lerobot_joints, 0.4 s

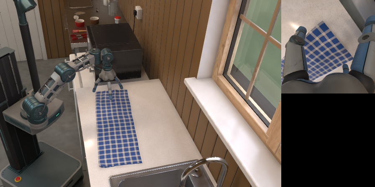R joints 30 -101 45 45 25 90 3, 392 372 59, 0 0 -100, 72 69 0, 160, tips 0 -94 158, 125 0 138, 0 94 158, -124 0 138. Torso joints 527. Camera 1322 -915 1250, -37 70 -61, 87 50 5
{"j1.pos": 30.1, "j2.pos": -101.4, "j3.pos": 45.4, "j4.pos": 45.2, "j5.pos": 24.7, "j6.pos": 89.5, "j7.pos": 2.9, "grip.pos": 100, "thumb_x.pos": 0.0, "thumb_y.pos": -93.7, "thumb_z.pos": 157.6, "index_x.pos": 124.6, "index_y.pos": 0.0, "index_z.pos": 137.5, "middle_x.pos": 0.0, "middle_y.pos": 94.0, "middle_z.pos": 157.5, "ring_x.pos": -124.4, "ring_y.pos": 0.0, "ring_z.pos": 137.7, "t1.pos": 527.2}

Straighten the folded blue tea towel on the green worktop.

{"j1.pos": 26.6, "j2.pos": -97.6, "j3.pos": 40.5, "j4.pos": 49.2, "j5.pos": 22.4, "j6.pos": 90.3, "j7.pos": 5.0, "grip.pos": 100, "thumb_x.pos": 0.0, "thumb_y.pos": -93.9, "thumb_z.pos": 157.5, "index_x.pos": 123.9, "index_y.pos": 0.0, "index_z.pos": 137.3, "middle_x.pos": 0.0, "middle_y.pos": 93.9, "middle_z.pos": 157.6, "ring_x.pos": -124.6, "ring_y.pos": 0.0, "ring_z.pos": 138.0, "t1.pos": 525.8}
